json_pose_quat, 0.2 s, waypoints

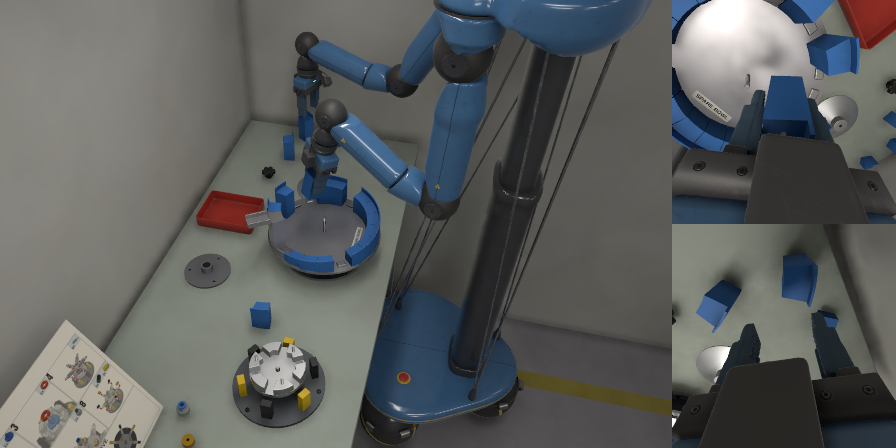R 543 -326 144, 0 0 -100, -35 -94 0, 56. L 396 148 221, 20 -3 -98, 65 -74 16, 39. Base. Camera 84 1276 1159, 16 -72 -68, -97 -23 2
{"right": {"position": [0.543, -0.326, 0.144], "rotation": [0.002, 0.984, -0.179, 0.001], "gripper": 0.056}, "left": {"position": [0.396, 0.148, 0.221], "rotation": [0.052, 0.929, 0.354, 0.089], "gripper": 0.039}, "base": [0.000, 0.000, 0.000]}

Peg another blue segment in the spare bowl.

{"right": {"position": [0.552, -0.340, 0.139], "rotation": [0.002, 0.971, -0.238, 0.000]}, "left": {"position": [0.434, 0.116, 0.229], "rotation": [0.071, 0.916, 0.384, 0.094], "gripper": 0.030}}
